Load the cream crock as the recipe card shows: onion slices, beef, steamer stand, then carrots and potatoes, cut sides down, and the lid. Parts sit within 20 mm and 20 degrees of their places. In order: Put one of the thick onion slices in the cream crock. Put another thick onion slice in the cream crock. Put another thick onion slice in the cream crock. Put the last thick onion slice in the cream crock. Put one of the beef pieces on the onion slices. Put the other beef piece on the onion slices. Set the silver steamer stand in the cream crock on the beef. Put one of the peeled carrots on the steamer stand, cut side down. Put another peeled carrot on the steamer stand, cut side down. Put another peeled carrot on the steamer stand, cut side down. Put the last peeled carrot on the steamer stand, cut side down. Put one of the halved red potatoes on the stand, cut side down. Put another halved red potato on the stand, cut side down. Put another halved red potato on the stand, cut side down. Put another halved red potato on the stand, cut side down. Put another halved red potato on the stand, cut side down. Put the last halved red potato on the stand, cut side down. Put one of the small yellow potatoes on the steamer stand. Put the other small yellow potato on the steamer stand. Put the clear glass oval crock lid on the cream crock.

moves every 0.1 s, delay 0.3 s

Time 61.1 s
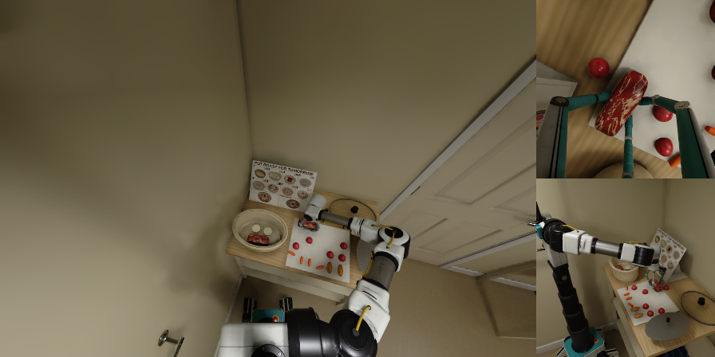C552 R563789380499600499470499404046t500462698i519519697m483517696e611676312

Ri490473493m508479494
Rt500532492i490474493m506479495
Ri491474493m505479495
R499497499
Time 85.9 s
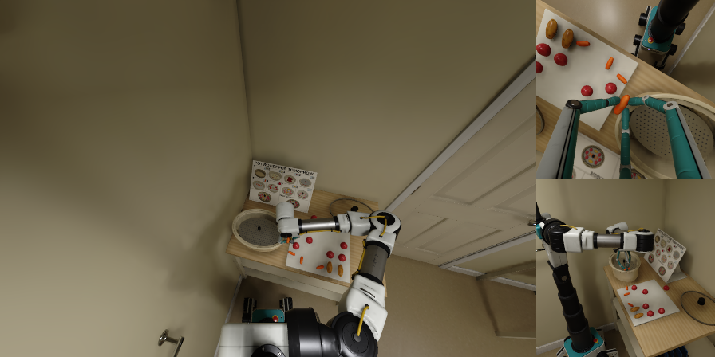C552 R520757347511599498405512529014t500483699i510506698m490505698e595667326

R447528529500499497500
R456529524e447516511
R466528517
R480524510
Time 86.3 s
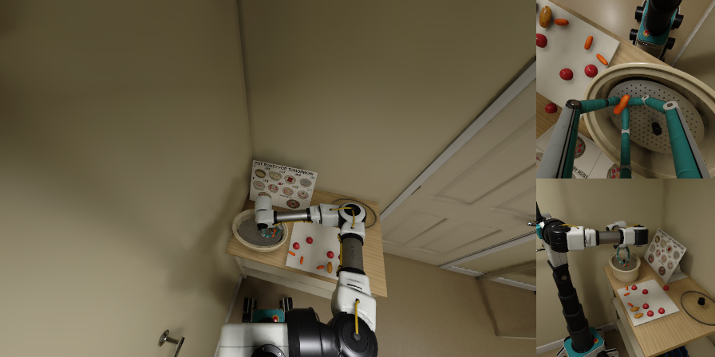C552 R502765358516599496405516528014t500483699i510506698m490505698e572672335

R491520504
R498513500
hold
hold
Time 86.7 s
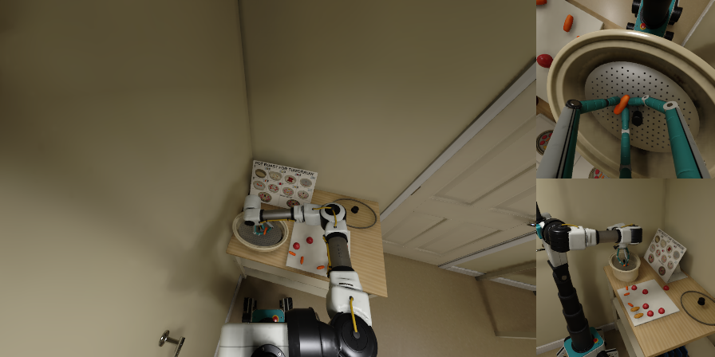C553 R494774362517598496406517528014t500483699i510506698m490505698e562677337

hold
R499499499501500500500
hold
hold
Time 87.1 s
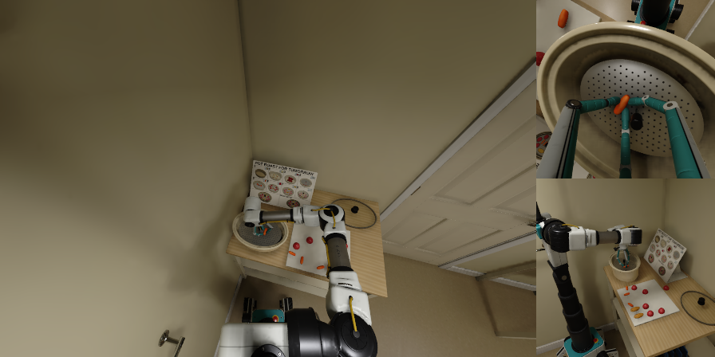C552 R494775363517599497405517528014t500483699i510506698m490505698e562678336

hold
Rt500506498i498496499m500497499
R498500499t500499500i500500501m500500501
Ri501500500m499500500
R498498499t500499500i502500500m498501500
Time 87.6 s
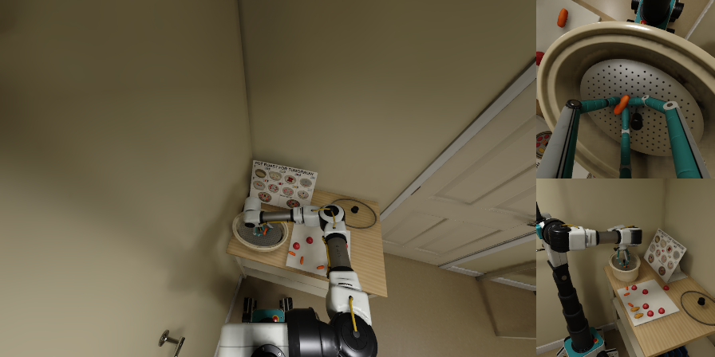C552 R494775363516599498405516528014t500483699i510506698m490505698e562678336

R500491499t500499500i503501500m497501500
R502482498t500498500i503502500m497501500
R507468495499498501500t500497500i503502500m497501500
R513458491499494501500t500498500i505503500m495503500
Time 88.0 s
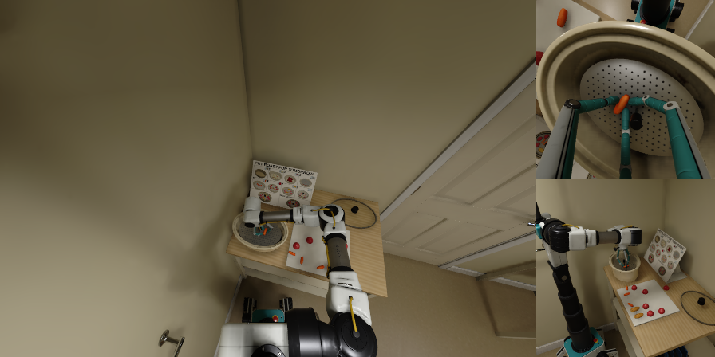C552 R493775363516599498406517528018t500480699i512506699m489507699e562678336

R523454485498488502500t500500501m495503500
R532458478498483503500t500501500i504502500e547473492
R540467472498479504500i502501501m498502501
R545477468498478504500
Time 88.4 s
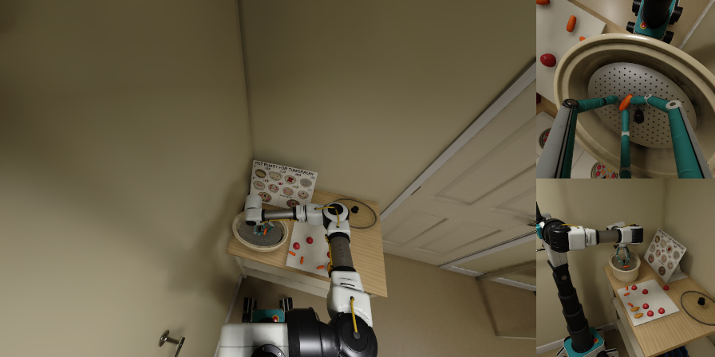C553 R496765361515599498404516525028t500477699i517509699m483509699e569672336

R548487466497477504500t500499500
R549494466497477504500
R549502466498477504500
R548508466498477504500
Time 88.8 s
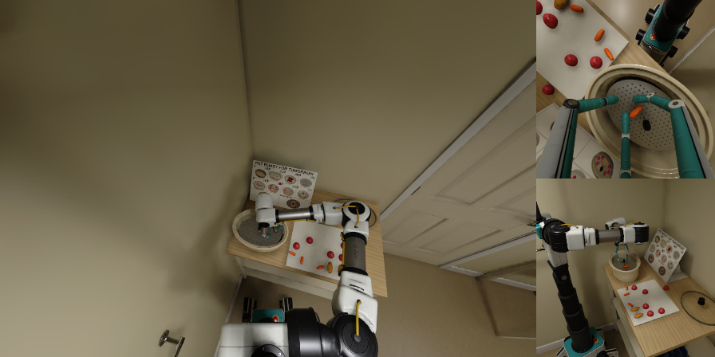C552 R510755353511599499401511502032t500478699i519511700m480511700e588665331

R547515466499477503500e553503461
R545521466499477503500e549504459
R543526468499477503500
R541531470499477504500
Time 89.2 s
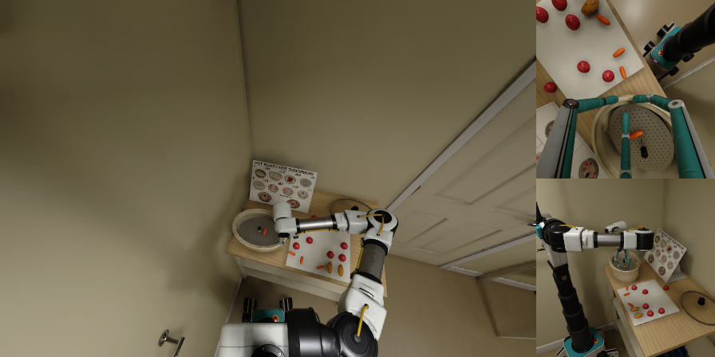C552 R526756343506600500403506475032t500477699i519511700m480511700e606666319

R537537474500477504500
R533541477500478504500
R526544481501481503500
R519544485501485502500
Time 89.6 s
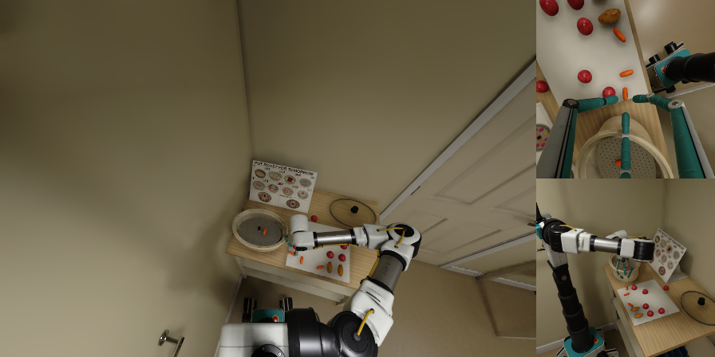C552 R540766334502600500413502450032t500477699i519511700m480511700e619669305

R512538491501491501500
R506528495
R502516498
hold
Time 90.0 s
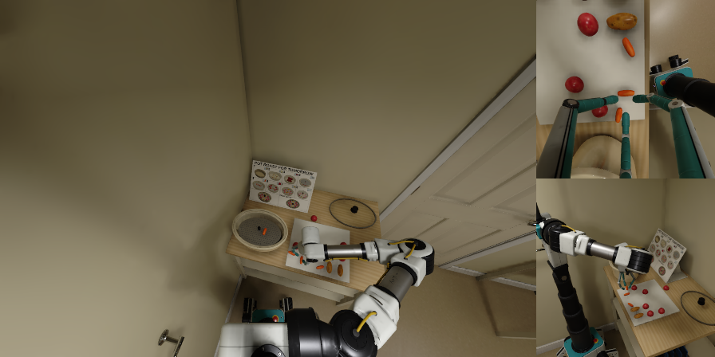C552 R548780329498600500426499433032t500477699i519511700m480511700e624675297

hold
hold
hold
R499505500t500495500i504503500m496502500
